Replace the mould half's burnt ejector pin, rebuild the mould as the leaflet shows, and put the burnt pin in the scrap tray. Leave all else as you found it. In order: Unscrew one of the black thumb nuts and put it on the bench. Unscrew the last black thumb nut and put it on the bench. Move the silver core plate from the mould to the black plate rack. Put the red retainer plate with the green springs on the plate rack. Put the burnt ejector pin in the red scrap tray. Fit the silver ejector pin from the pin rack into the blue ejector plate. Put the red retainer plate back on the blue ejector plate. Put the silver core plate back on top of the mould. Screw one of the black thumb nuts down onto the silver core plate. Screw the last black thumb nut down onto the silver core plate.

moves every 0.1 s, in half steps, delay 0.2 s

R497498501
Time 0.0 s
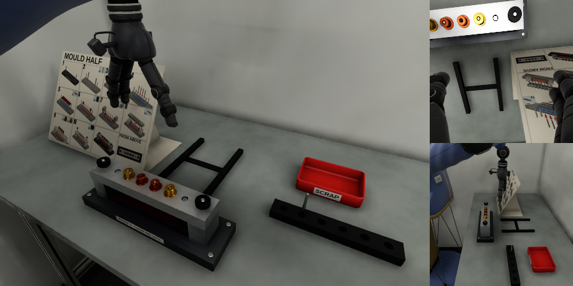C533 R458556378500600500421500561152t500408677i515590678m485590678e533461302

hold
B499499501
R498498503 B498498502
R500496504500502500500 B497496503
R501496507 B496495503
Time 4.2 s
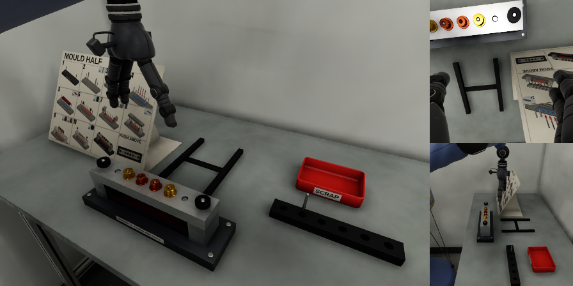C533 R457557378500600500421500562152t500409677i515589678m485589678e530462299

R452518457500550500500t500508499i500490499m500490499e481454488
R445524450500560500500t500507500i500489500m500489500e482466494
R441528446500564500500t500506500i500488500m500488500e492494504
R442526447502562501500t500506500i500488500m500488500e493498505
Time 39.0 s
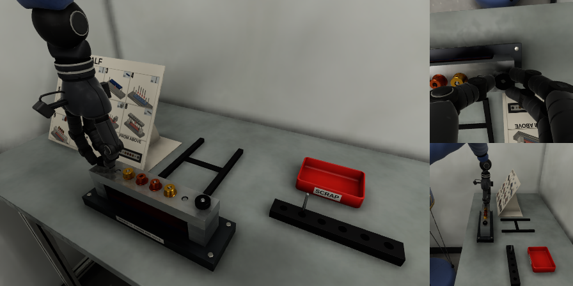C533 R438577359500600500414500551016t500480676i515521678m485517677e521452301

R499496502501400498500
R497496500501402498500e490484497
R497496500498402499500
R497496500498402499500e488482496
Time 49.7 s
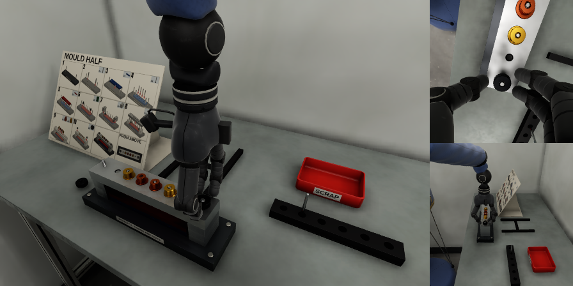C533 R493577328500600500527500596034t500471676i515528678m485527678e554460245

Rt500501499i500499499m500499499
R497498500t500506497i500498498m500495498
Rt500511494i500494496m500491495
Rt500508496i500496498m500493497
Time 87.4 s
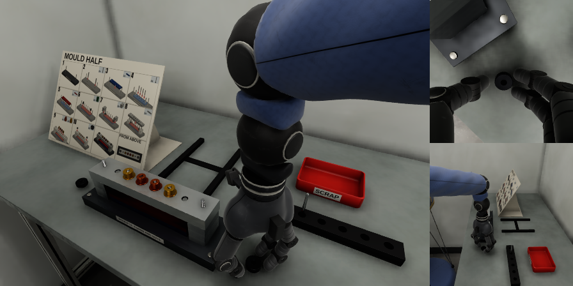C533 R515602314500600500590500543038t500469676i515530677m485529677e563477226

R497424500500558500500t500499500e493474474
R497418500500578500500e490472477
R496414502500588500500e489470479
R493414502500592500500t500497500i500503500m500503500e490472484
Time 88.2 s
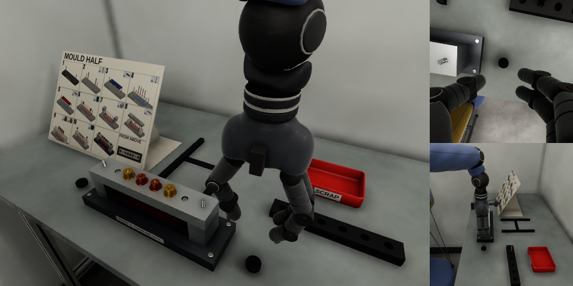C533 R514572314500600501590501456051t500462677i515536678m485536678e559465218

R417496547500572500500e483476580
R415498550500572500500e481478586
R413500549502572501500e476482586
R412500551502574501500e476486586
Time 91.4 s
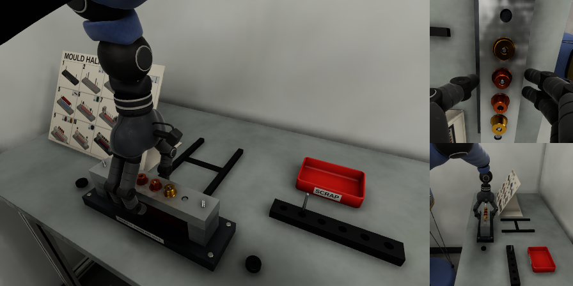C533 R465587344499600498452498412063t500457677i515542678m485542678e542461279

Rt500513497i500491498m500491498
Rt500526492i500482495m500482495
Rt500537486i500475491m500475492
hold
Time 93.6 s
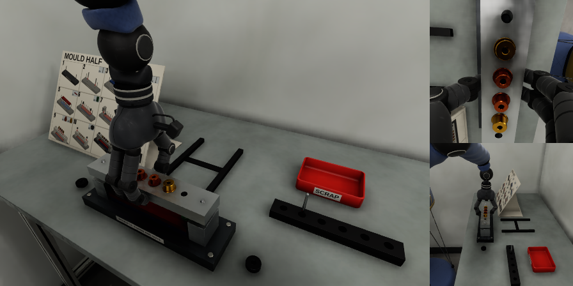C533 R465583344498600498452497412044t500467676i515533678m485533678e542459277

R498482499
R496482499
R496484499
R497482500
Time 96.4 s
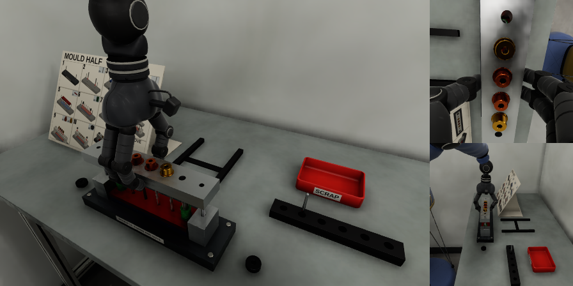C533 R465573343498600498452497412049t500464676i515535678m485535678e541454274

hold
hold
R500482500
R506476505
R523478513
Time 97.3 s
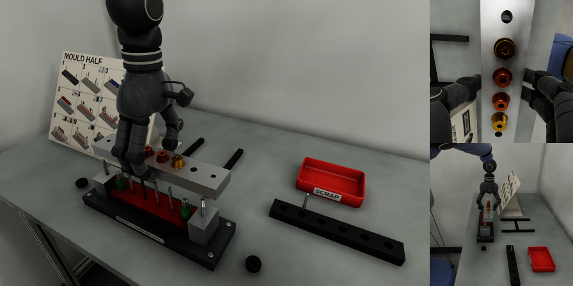C533 R472571347498600497453497412049t500464676i515535679m485535679e542454271

R577504563e505514507
R568514571e500520523
R559524577e493524538
R551532581e489526550
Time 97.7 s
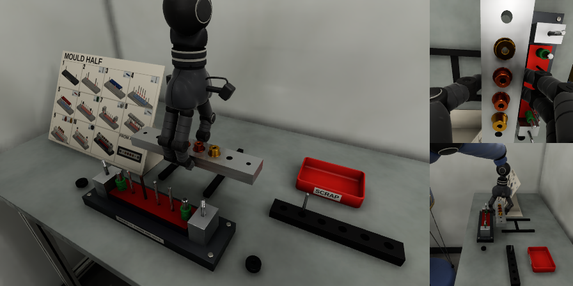C533 R489573360497600497453496412049t500464676i515535679m485535679e544457271

R546534584e485528554
R539536586504500498500e480530561
R533538587e478534564
R525532591e469532572
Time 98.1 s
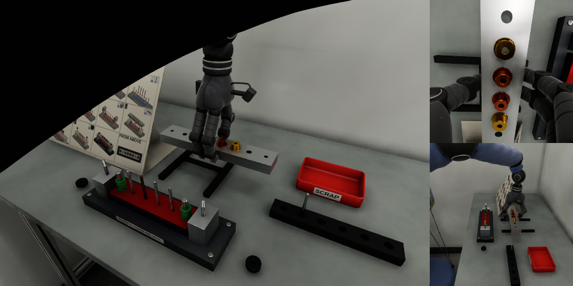C533 R500582377497600497453496412049t500464676i515535679m485535679e542463281

R517528592e462532577
R505520585e460524570
R495514568e465524561
R493512545e477524543
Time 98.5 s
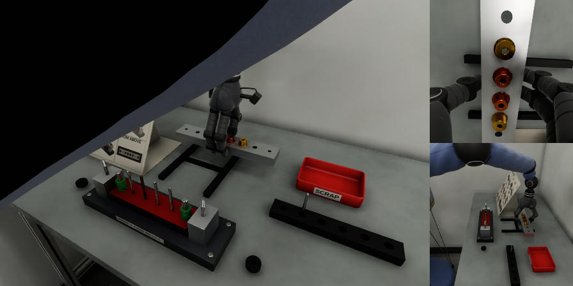C533 R506591396497600497452496412049t500464676i515535679m485535679e535469296

R494516523e487524530
R495518509e495520516
R494518501e499520512
R496514499e500518510
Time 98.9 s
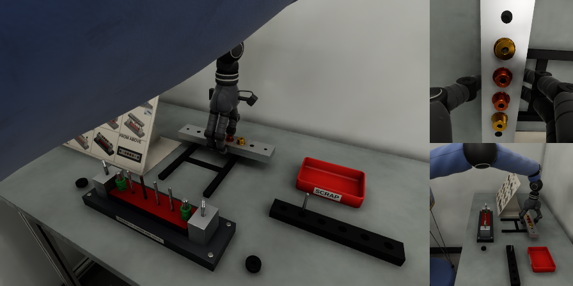C533 R506597405498600498452497412049t500464676i515535679m485535679e530474305

R496508499e498512509
R497498500
hold
hold
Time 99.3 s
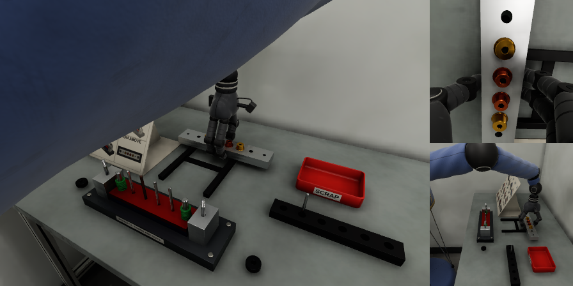C533 R505601405498600498453497412049t500464676i515535678m485535678e530476306

R498490499
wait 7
R496500499t500526492i500479495m500479495
R494502498t500508498i500494499m500494499
Rt500499500i500501500m500501500
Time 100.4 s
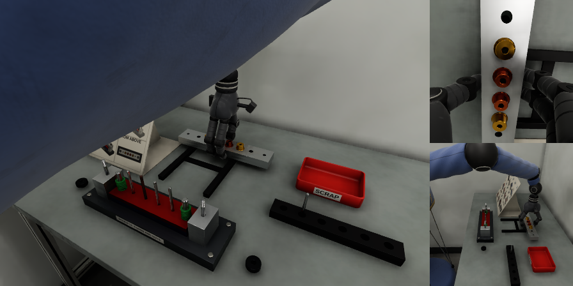C533 R505601405498600498453497412049t500464676i515535679m485535678e531476306

R496502499t500498500i500502500m500502500
Rt500498500i500504500m500504500
R496498499t500497500i500505500m500505500
R497480500t500490500i500510500m500510500
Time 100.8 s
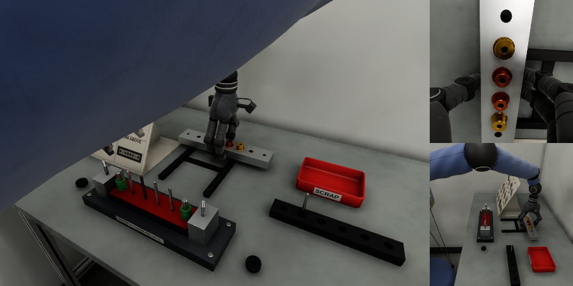C533 R505601405498600498452498412054t500461677i515537679m485537679e531476306

R497458500i500508500m500508500
R498428499t500494500
R495406496t500499500
R489396489501498498500e488444483
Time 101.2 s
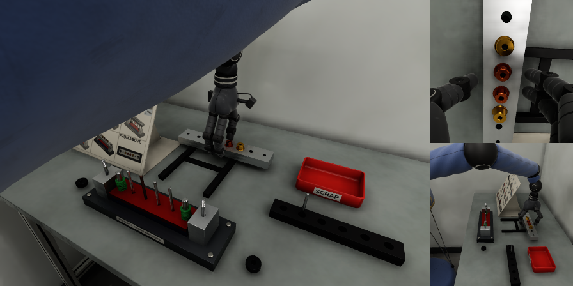C533 R505596405498600499453498412071t500452677i515546679m485546679e530475305

R480400477t500503500i500497500m500497500e490442477
R468416457t500505499i500496499m500496499
R458440440t500502500i500498500m500498500
R449466422498500499500t500507499i500494499m500494499
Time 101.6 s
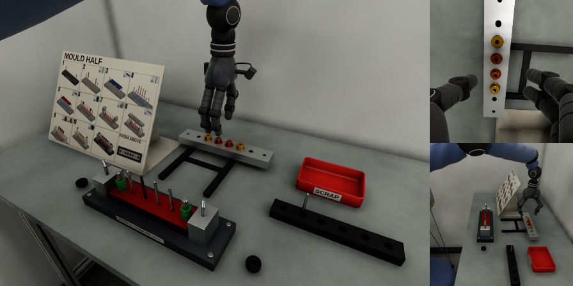C533 R502576402499600500453499412070t500453677i515546679m485546679e529463300

R441484410t500499500i500501500m500501500
R437494405i500501500m500501500e526492454
R436498407e512474456
R434502405m500501500e502464458
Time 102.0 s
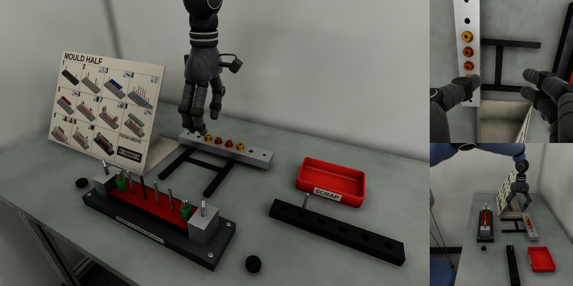C533 R492569385500600500453500412063t500457676i515542678m485543678e534457289

R434502405e509476459
R437502405499500502500e516492464
R440500407e517498468
R441496410e516500470
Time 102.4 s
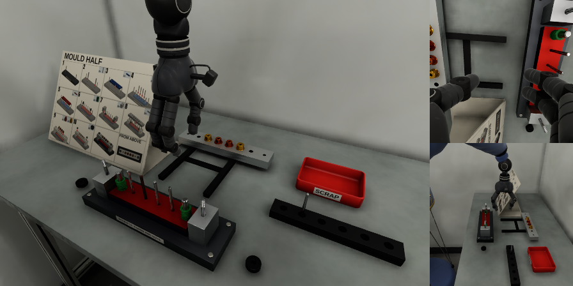C533 R479570365500600500453500412067t500454676i515544678m485544678e535450280

R444496416e510498475
R457498435497500500500
R471498459
R483500479
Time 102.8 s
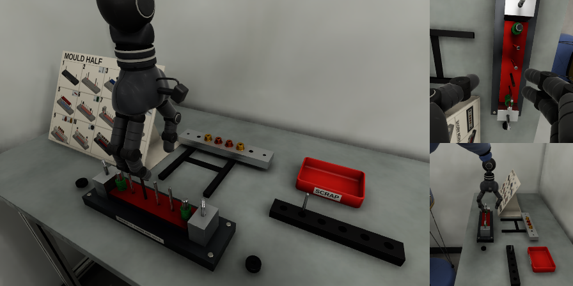C533 R467570347501600501453501412067t500454676i515544678m485544678e538448273

hold
hold
hold
R497512500t500504500i500496500m500496500
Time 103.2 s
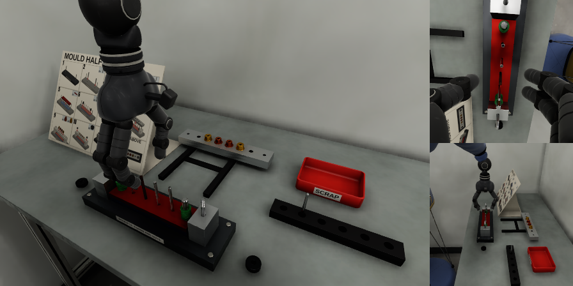C533 R465570344500600500453500412067t500454676i515544678m485544678e538448272

R497532500i500497500m500497500
R499554502499500502500t500515498i500488498m500489498
R500568500t500503500i500497500m500497500e513542523
R500572500499502502500t500513497i500489498m500489498e510544526
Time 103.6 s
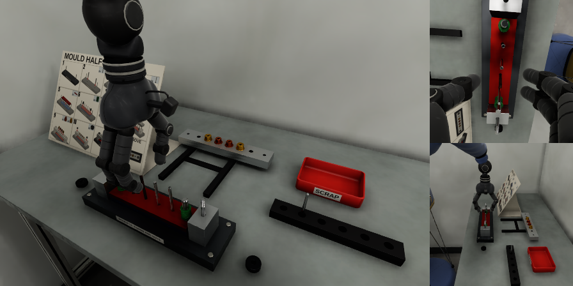C533 R465574344500600499453499412061t500458676i515541678m485542678e539450274

R498568499t500495501i500503501m500503501e510544526
R496554499500500500500
R494538501
R496528499500500500500
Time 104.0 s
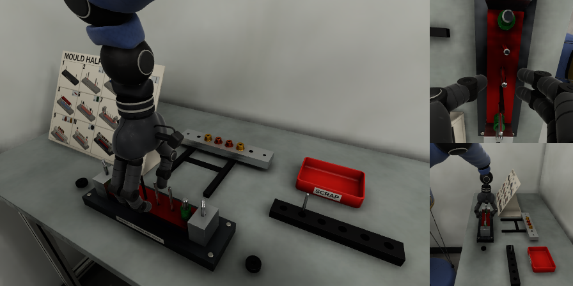C533 R465590344499600498452498412047t500465675i515535677m485535677e540459280

R497520498
R497510498
hold
R497498500
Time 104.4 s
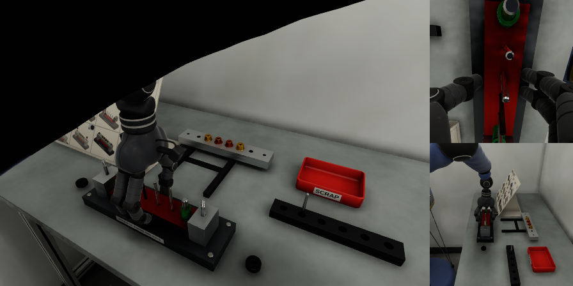C533 R465596344499600498452497412056t500460676i515539678m485539678e541464283

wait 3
Rt500508500i500491500m500492500
Rt500511500i500488500m500488500
Rt500511500i500488500m500488500
R497496500t500502499i500498499m500499499
Rt500509497i500493497m500494497
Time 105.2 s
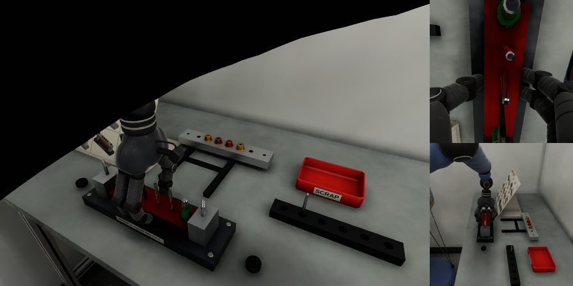C533 R465596344499600498453497412047t500465677i515534679m485535678e541464283

Rt500518495i500485496m500485496
R498494499t500518495i500484496m500485497
R498482499
R498472499t500517495
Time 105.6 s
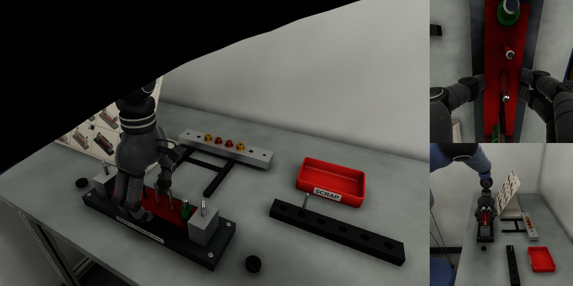C533 R465595344499600498452498412041t500468675i515532677m485532677e541464283

R498464499
R496468499
R496466502e497482488
R497468500e497482488
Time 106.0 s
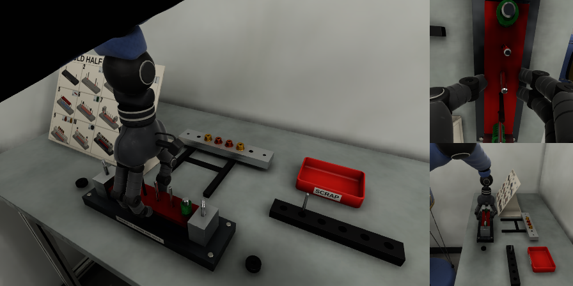C533 R465592344499600498453497412040t500468676i515531678m485532678e541461281

R496472499m500486496e500486487
R497474498e503492487
R497472500e501490488
R497472500e503490487
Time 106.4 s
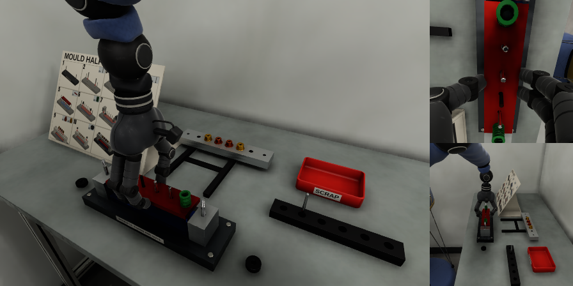C533 R465586344499600498453498412043t500467676i515532678m485533678e540457279

R496474499e497488490
R497474498
R497472500
R497472500
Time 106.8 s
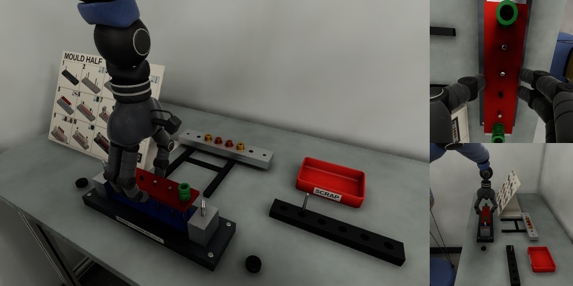C533 R465581344499600498453498412045t500466677i515533678m485534678e540455277

R497472500
R498474499
R498476499
R497480500
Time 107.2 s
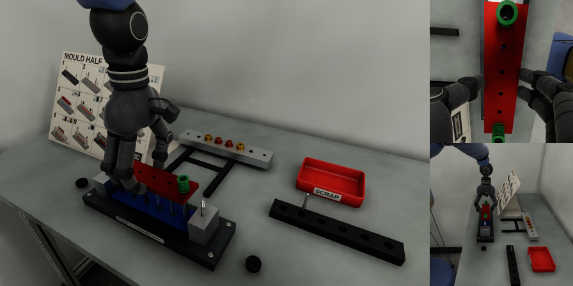C533 R465576344499600498453498412046t500465677i515534678m485534678e539452275

R497488500
hold
hold
hold
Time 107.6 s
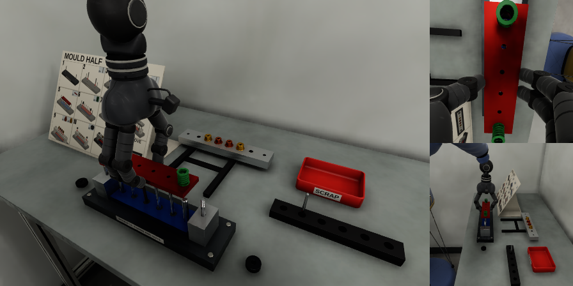C533 R465572344499600498453498412046t500465677i515534678m485534678e539450274

R501492506
R506488515
R517490534e498500506
R528498552e496504515
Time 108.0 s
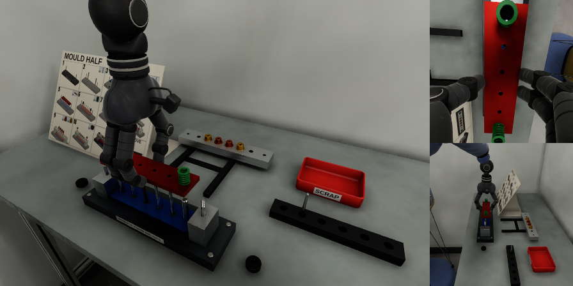C533 R466572345499600498453498412046t500465677i515534678m485534678e539450274

R538506571e496514525
R543516582e494522533
R544534583e495532542
R540550575e495536545
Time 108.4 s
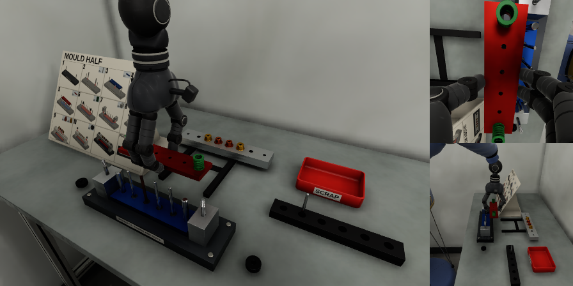C533 R473573357498600497453497412046t500465677i515534678m485534678e538451277

R535556566e497538543
R526556554e496540540
R516560535e503542532
R506566518e505544527
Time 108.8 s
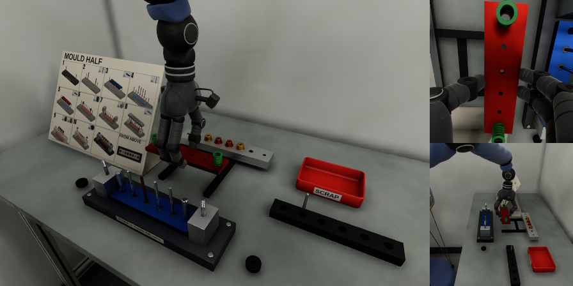C533 R481584373498600497453496412046t500465677i515534678m485534678e536458287

R501558506e508542519
R497542500e509534512
R497526498e505520507
R497518498e505514504
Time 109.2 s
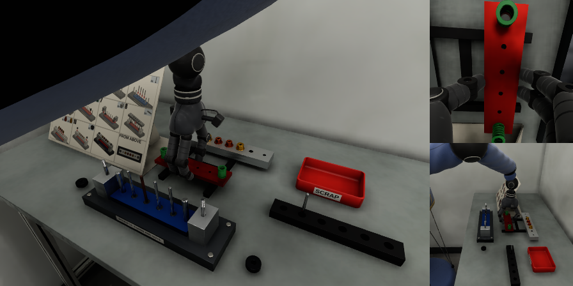C533 R483598377499600497453497412046t500465677i515534678m485534678e536466293

Re503510502
hold
hold
hold
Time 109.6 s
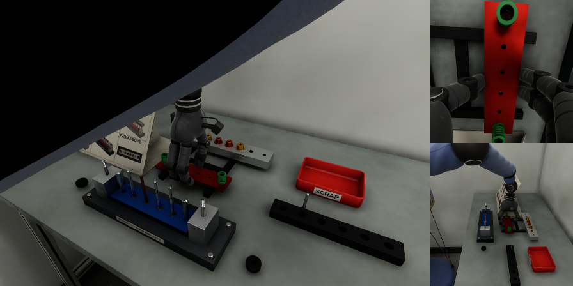C533 R483601377499600498453498412046t500465677i515534678m485534678e536469294

R496500499t500515496i500487497m500488497
Rt500505499i500496499m500496499
Rt500499500i500501500m500501500
Rt500498500i500502500m500502500
Rt500497500i500503500m500503500
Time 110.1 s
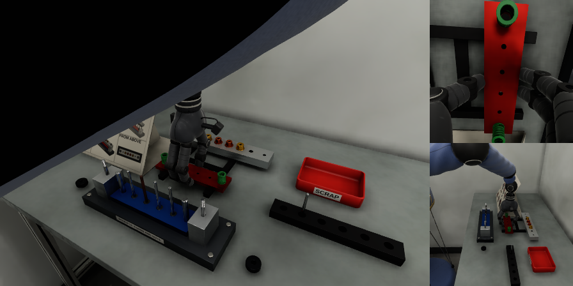C533 R483601377499600498452498412047t500465677i515534678m485534678e536469295

R498494499t500496500i500504500m500504500
R498476499500498500500t500490500i500509500m500508500
R498454499502494501500t500493500i500507500
R496426499503490500500e493458479
R491404498501488498500e487444477
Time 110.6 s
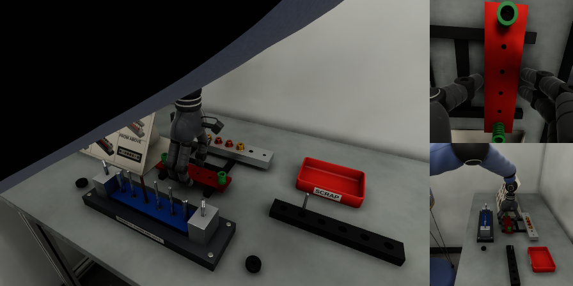C533 R483600377499600498453498412058t500459677i515539678m485539678e536468294

R486394492500486500500e485442473
R484402482500484500500t500504500i500495500m500495500e489446469
R468424463501480498500t500512500i500488500m500488500
R452450442501476498500t500512500i500488500m500488500
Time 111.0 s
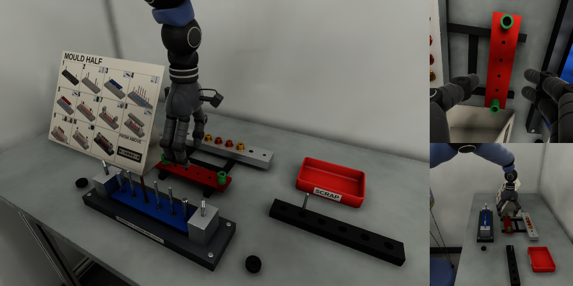C533 R482582376499600499461499408066t500455677i515544678m485544678e534457288

R438474423500476500500t500512500i500487500m500487500
R433490414497476500500t500513500i500487500m500487500e505486474
R433498414498476499500t500504499i500497499m500497499e503486480
R436500419500476500500t500509497i500493498m500493498e502490484
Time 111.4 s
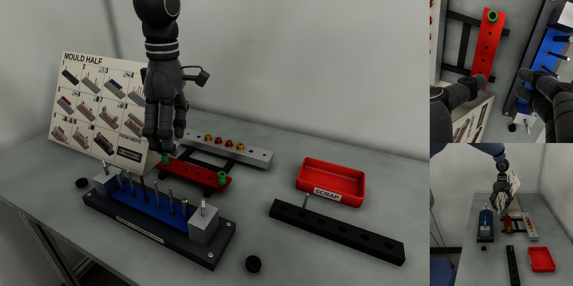C533 R473570365500600501476501403042t500467677i515532679m485532678e534449281

R451500439499482502500t500502499i500498499m500498499e504496488
R467500461499488502500t500508499i500493499m500493499
R484498482t500511497i500490498m500490498
R492498494t500500501i500499501m500499501
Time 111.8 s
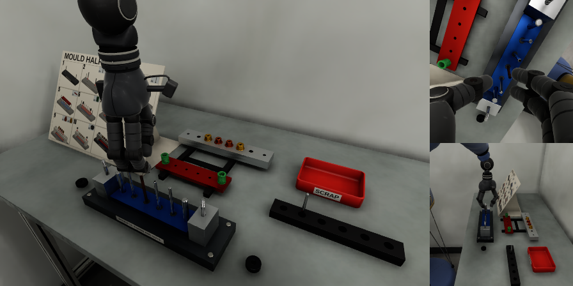C533 R461570349500600501492501400025t500476675i515524677m485524677e534445277

Rt500500501i500499500m500499500
Rt500494503i500504502m500504502
R497500498i500502501m500502501
R497512498t500501500i500499500m500499500
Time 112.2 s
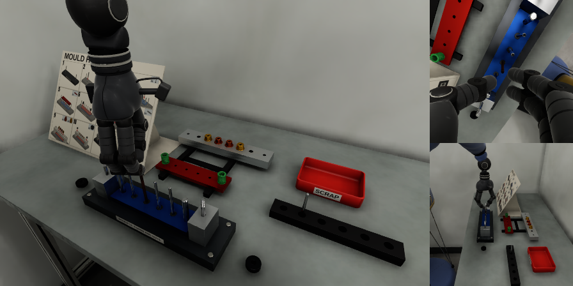C533 R459571346500600501494501400016t500480675i515519677m485519677e534445277

R497524498t500499500i500501500m500501500
R497532498498500499500t500504499i500497499m500498499
R495534496t500500501i500500501m500500501
R494530498
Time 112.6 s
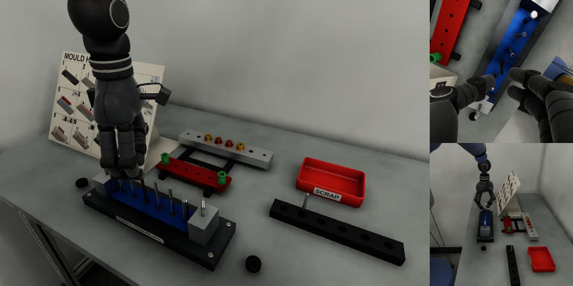C533 R459573346500600501494501400018t500479676i515520678m485520678e535447278

R496520499
R497508498t500499500
R497502498
Ri500500499
